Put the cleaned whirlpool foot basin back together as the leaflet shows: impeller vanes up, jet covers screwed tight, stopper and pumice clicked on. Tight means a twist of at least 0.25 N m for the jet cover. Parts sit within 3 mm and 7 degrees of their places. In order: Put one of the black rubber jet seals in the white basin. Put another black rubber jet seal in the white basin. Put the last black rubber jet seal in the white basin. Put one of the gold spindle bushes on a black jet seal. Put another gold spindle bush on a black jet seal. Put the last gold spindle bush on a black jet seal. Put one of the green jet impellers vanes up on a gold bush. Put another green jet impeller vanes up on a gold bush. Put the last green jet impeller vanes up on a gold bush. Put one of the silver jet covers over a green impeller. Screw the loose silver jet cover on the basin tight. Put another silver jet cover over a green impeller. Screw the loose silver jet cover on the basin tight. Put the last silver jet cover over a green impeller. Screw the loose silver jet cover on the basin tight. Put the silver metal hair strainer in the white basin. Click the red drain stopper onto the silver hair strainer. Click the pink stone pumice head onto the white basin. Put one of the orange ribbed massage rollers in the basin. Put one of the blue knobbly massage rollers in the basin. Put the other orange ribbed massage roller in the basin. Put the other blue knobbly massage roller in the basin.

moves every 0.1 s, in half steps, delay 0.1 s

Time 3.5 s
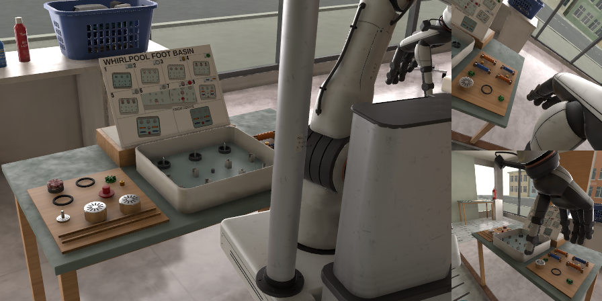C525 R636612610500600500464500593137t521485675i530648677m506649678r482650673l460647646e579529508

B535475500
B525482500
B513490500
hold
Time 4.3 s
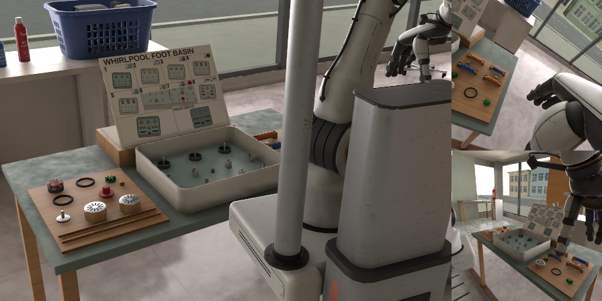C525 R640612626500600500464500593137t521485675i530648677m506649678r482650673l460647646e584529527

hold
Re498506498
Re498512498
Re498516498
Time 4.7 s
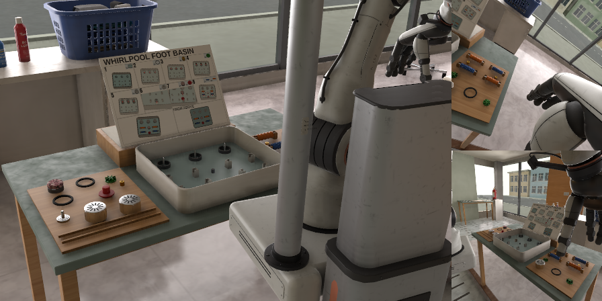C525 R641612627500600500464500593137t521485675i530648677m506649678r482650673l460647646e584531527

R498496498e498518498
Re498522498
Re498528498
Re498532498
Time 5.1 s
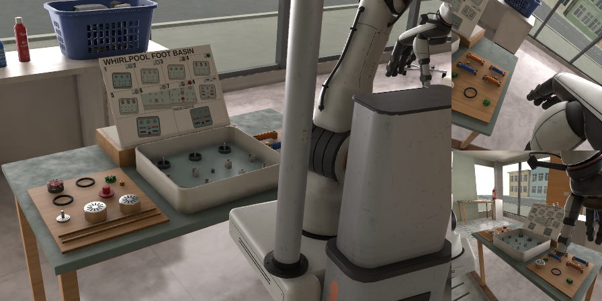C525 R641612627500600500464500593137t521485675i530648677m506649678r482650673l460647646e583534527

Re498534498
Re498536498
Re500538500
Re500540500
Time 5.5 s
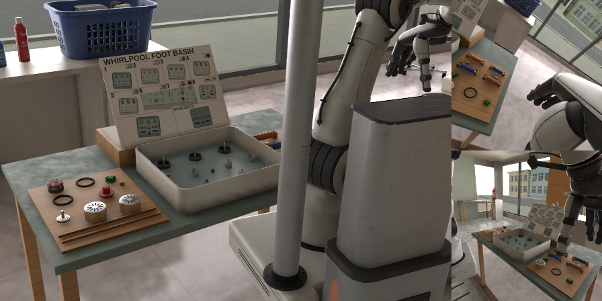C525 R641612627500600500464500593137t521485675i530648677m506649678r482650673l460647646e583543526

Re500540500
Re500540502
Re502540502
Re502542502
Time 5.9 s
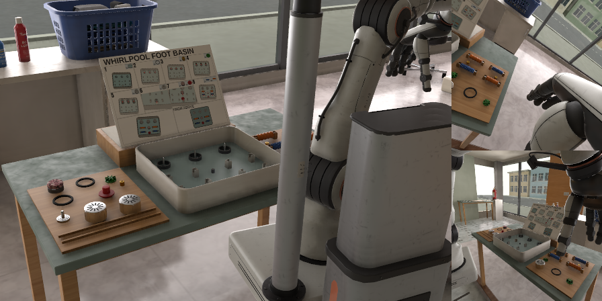C525 R641612627500600500464500593137t521485675i530648677m506649678r482650673l460647646e583552526

Re502544504
Re504544504
Re504544506
Re506544506
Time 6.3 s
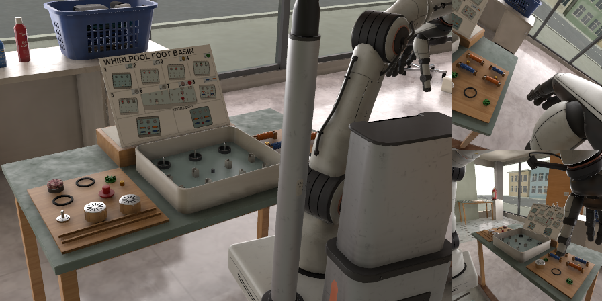C525 R641612627500600500464500593137t521485675i530648677m506649678r482650673l460647646e583561527

Re506544506
Re506544506
Re507546508
Re507538508
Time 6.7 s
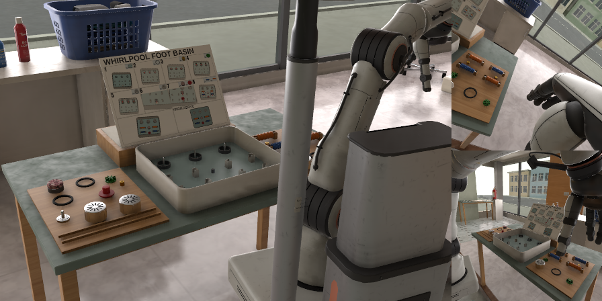C525 R641612626500600500464500593137t521485675i530648677m506649678r482650673l460647646e584569527

Re506530506
R498500498e504524506
Re504518504
hold
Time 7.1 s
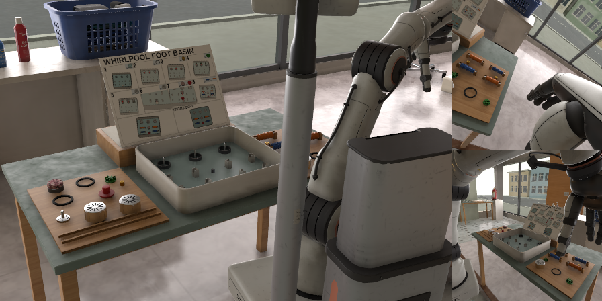C525 R641612626500600500464500593137t521485675i530648677m506649678r482650673l460647646e586576529

hold
Re502506502
hold
hold
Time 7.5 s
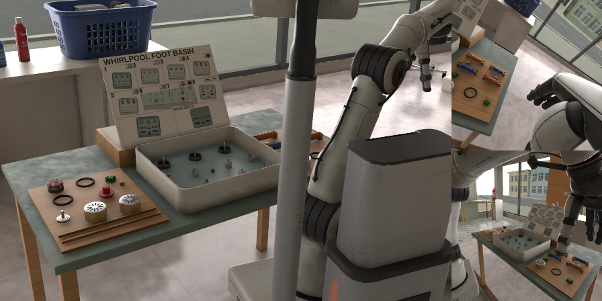C525 R641612626500600500464500593137t521485675i530648677m506649678r482650673l460647646e586578529

hold
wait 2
Ri498500500m500488500r500497501
Ri496500500m500457491r500465500l501486506
Ri493500500m501426462r501423476l505444506
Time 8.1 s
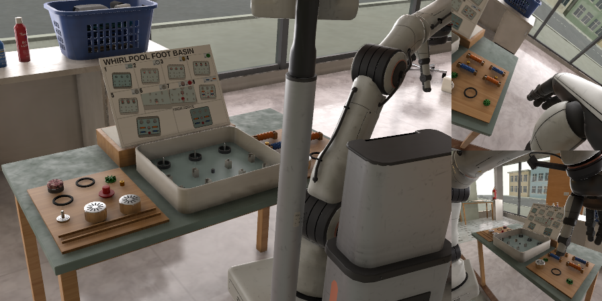C525 R641612626500600500464500593133t521485675i528648677m506629676r482638674l460643648e586578529

Ri494500499m503433441r503420439l510414475
Rm506464443r503452432l509431438
Rm502490474r502486455l505471442
Rm500497490r501498484l500498467
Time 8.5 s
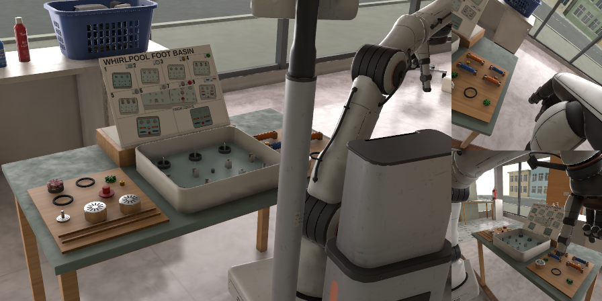C525 R641612626500600500464500593097t521484675i522643678m509562611r485557603l470553596e586578529

Rm500500495l501501493
R492502501t500503501i499499500r500501494l500501495
R470512506500498500500t500508501i500494500r500501495
R445522514t500511501i500492499
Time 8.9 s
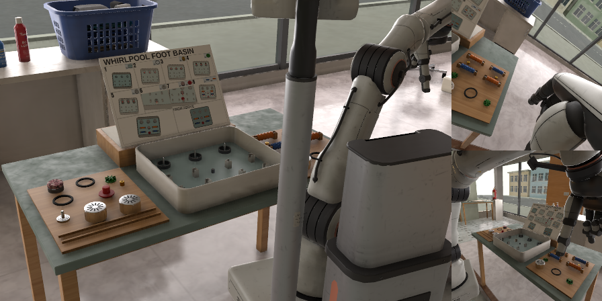C525 R639612627499600500464500593094t521486676i521639679m509562606r486557596l470555586e586578529

R423530517500496500500t500512500i500492499
R409536518500494500500t500512500i500491499
R403540517502494498500t500512500i500488500
R401540513502494500500t500513500i500488500
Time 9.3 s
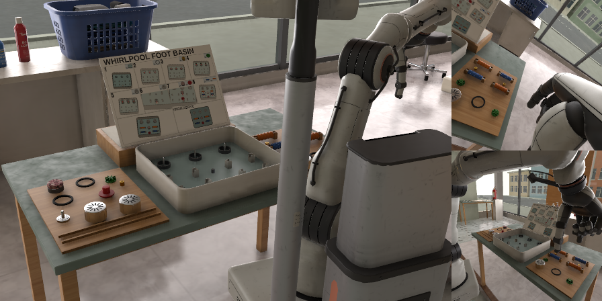C525 R622620631500600499461501592071t522502677i522627678m509562606r486557594l469555585e577574525

R400540507502494500500t500512500i500487499
R400544503500494500500t500511500i500488492
R400544499500494502500t500509497i500488485
R403544495502494502500t500509491i500495491
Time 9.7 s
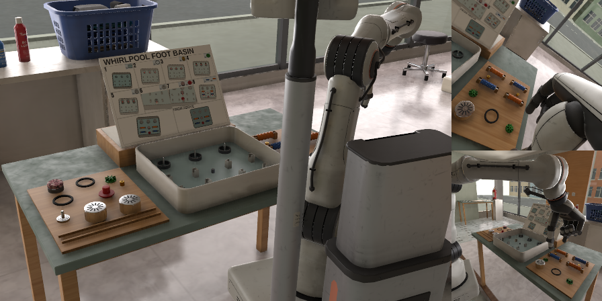C525 R597631633500600499456501590044t522519676i522607669m509562606r486557594l469555585e566570516

R401542491502494500500t501508488
R401542489502494500500t501506501i501495500m500500498r500500498l501500498
R405542485502494502500t500496505i500499497m500500499r500500499l501500500
R404544481500494502500t499501494i500500497
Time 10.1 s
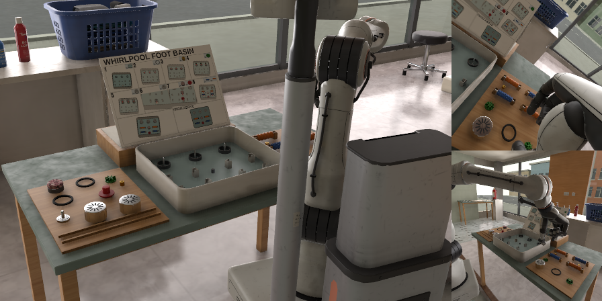C525 R576641630501600499452501588035t523526672i522602664m509562605r486557593l470555584e560569508

R406544477500494502500t499507492i500498500m500500499r500500499l500500499
R412542474500494502500t499514492i501490499m500500495r500500496l500500496
R428536475502494502500t499499499i500500499m500500501r500500501l500500501
R449526482t500500499i500499498m500499500r500501500l501500500
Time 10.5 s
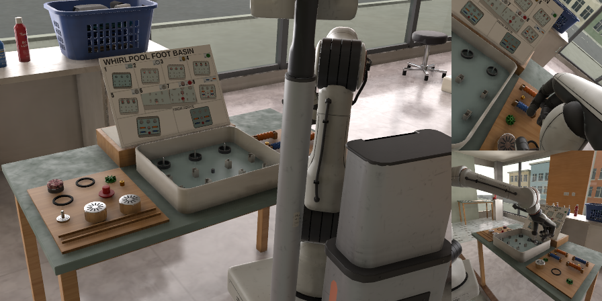C525 R559650626501600499449501586023t522536663i523597663m509562602r486557591l470555582e558568502

R473514488t501502499i501497498m500500496r500501497l501501497
Rt500497497i499504500m500500502r500500501l500500501
Rt500495498
Rl500500503
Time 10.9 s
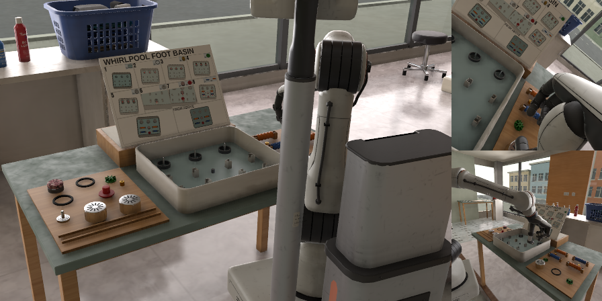C525 R554653624500600500448500585031t522531661i522603662m509562605r486557593l470555584e557568499

R506498504
R521496517
R540494533
R559500548500502500500
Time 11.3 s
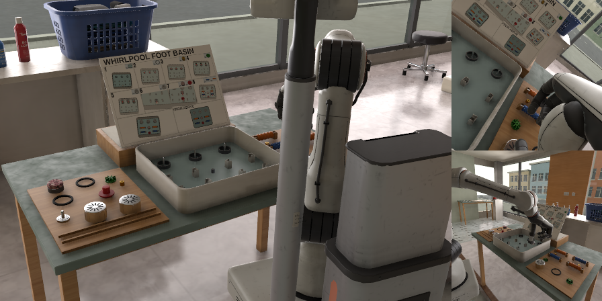C525 R557652627500600500448500585033t522529661i522604662m509562606r486557594l470556584e557568501

R572510557500504500500
R574524561
R570536557500502500500
R561554548502504500500
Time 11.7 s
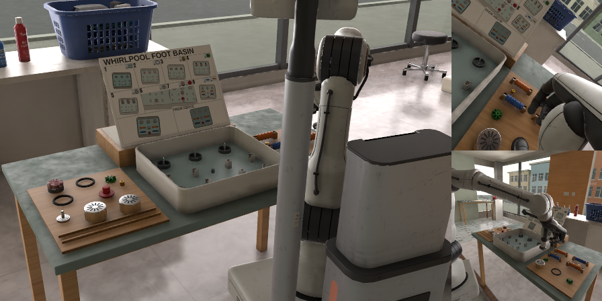C525 R572656639499600499449501586033t522529661i522604662m509562606r486557594l470556584e562570516

R551572539
R534586528502504498500
R519590519502504498500
R507576508
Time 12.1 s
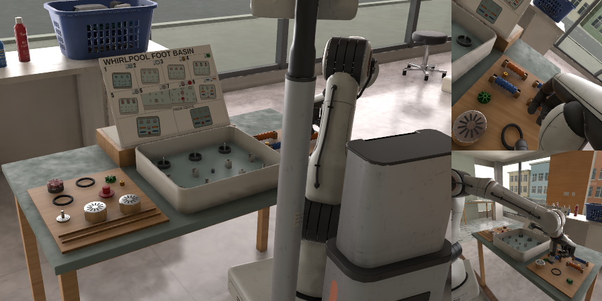C525 R582675648499600498451501587033t522529661i522604662m509562606r486557594l470556584e569575532

R502556500504502498500
R500534496
R500516496
R500506498
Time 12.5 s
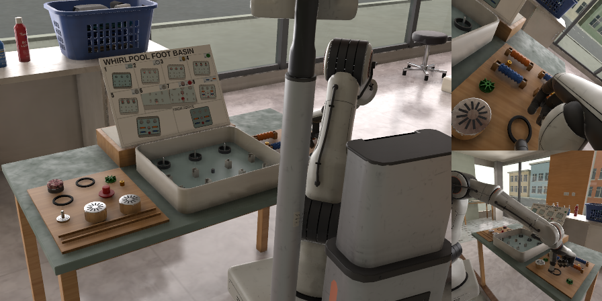C525 R583683648500600499452500588033t522529661i522604662m509562606r486557594l470556584e570576534

hold
R498498498
hold
hold
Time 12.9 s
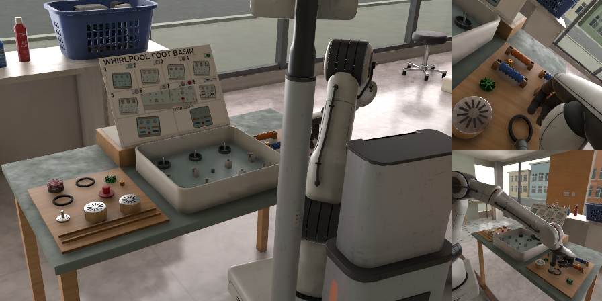C525 R583684648500600500452500588033t522529661i522604662m509562606r486557594l470556584e570576534

hold
hold
R498496496
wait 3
R500508500
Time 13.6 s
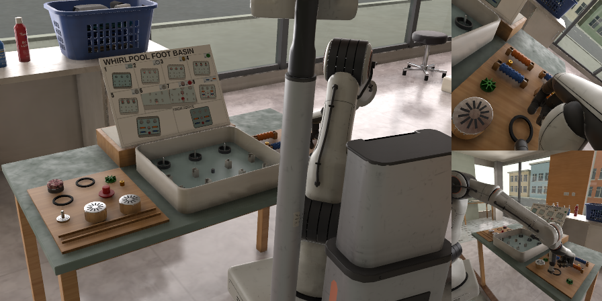C525 R582684648500600500452500588033t522529661i522604662m509562606r486557594l470556584e570575534

R502514500
R502514498
R500508498t501502496i501497495
R500506498t500502499i500498500m500500499
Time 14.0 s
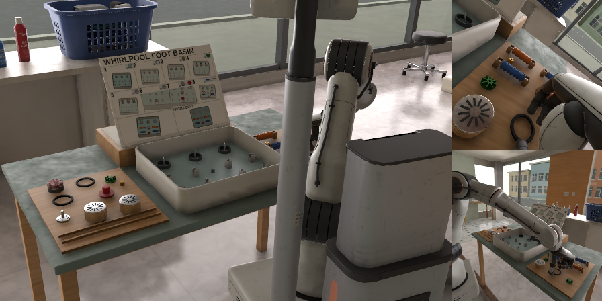C525 R583686648500600500452500588033t522529661i522604662m509562606r486557594l470556584e570576535

R500506498t500505499i500496500m500500496r500501497l500500497
Rt500501499i500500499m499500500r499500500l500499500
Rt500501500i500498497m500500499r500500499l500500499
Rt500501500i500497498m500500496r500500496l501501497
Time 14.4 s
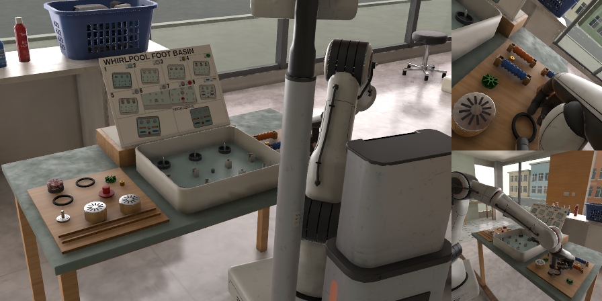C525 R583687648500600500452500588028t522532659i523601660m509562603r486557592l469556583e570576535

Rt501502500i501497499l501501496
Ri501497498m500500495r500500496l501501496
R500492498t500502499m500500496r500501496l501501497
R500486498m500500496r500501496l500501497
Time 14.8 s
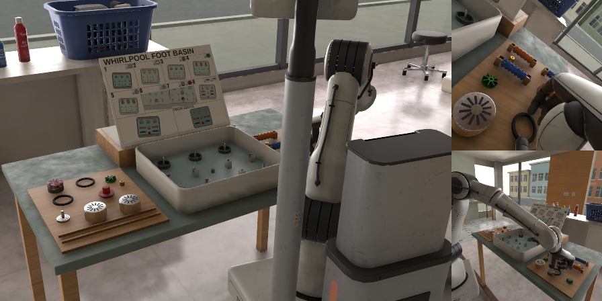C525 R583687648500600500452500588028t523532659i523600658m509562598r486557587l470557579e570576535

R500478498t500503498m500500496r500501496l500501497
R500474498m500501496l500501497
R500468500r499501498
R500468500m500501498r499502498
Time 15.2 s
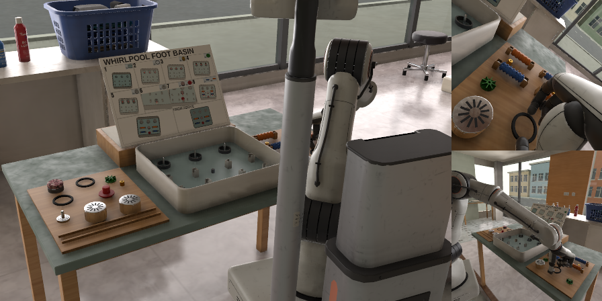C525 R583683648500600500452500588029t523532658i524601658m509563593r486558583l469558575e569575533

R500478498
hold
hold
hold
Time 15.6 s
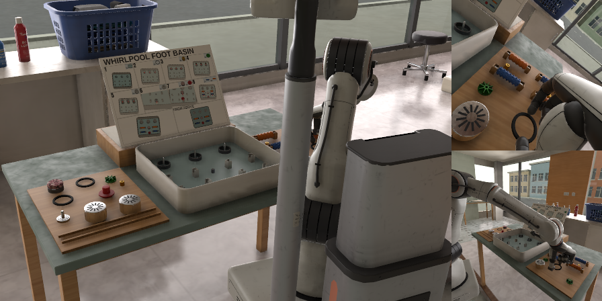C525 R583679648500600500452500588029t523532658i523601658m509563592r486560582l469559574e569575532

R484474497500508500500
R466450496500516500500
R439444492500522500500
R419454488500526500500
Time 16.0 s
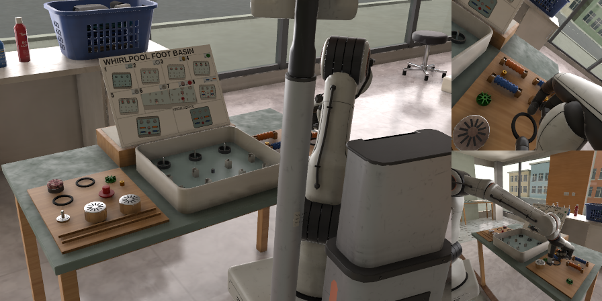C525 R578673647500600500460500592029t523532658i523601658m509563592r486560582l469559574e567573529

R411468486500528498500
R411478486500526498500
R415484488500526500500
R423488491500526500500
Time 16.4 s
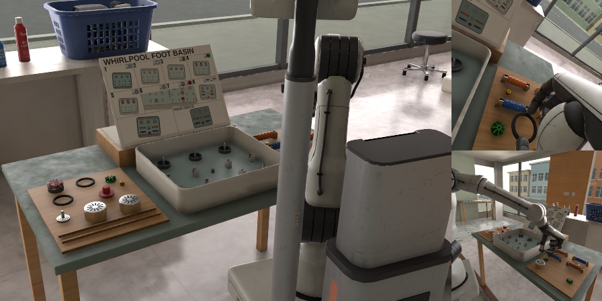C525 R556666644500600499482501598029t523532658i524601658m509563592r486560582l469559574e559570515

R425490491500526502500
R429494489500524502500
R429496489500524500500
R425498489500526500500
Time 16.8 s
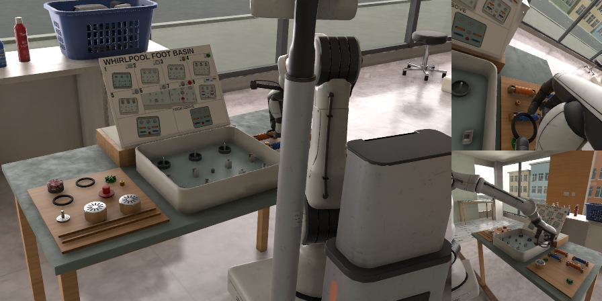C525 R540665642500600499502501600029t523532658i524601658m509563592r486560582l469559574e556569512

R421498489500530500500
R415498490500532500500
R409500488500534500500
R405504489500534500500
